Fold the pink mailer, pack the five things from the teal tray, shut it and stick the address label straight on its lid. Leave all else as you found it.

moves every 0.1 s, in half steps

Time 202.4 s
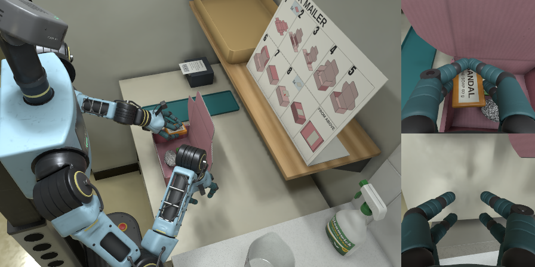C551 R510740381516598507590482539034t518475631i519525631m481525631r481475631e472714312 L491742450576558529536499407000t519505630i519495631m481471631r481529631e380725468

L544558406e548524441
L529566438498506499500
L514560471
L502546492
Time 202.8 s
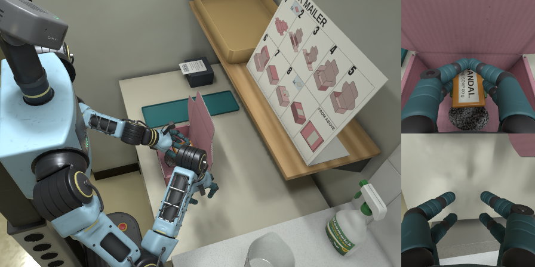C551 R510740381516598507590482539034t518475631i519525631m481525631r481475631e472713312 L497752437577558527534499406000t519505630i519495631m481471631r481529631e387728460

L498534499
L497520501
L497510501500500500500
hold
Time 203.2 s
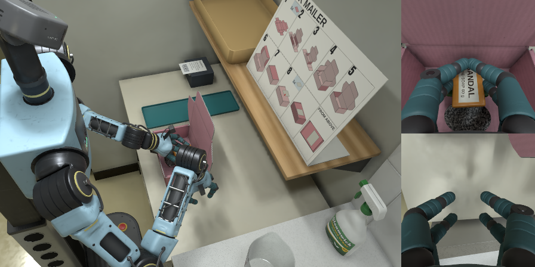C551 R510740381516598507590482539034t518475631i519525631m481525631r481475631e472713312 L497756437577558526533499406000t519505630i519495631m481471631r481529631e386728459

hold
hold
hold
hold
L499500502
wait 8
Lt500494496i500514492m500519495r500481495
Lt500512501i500493499m500506499r500494499
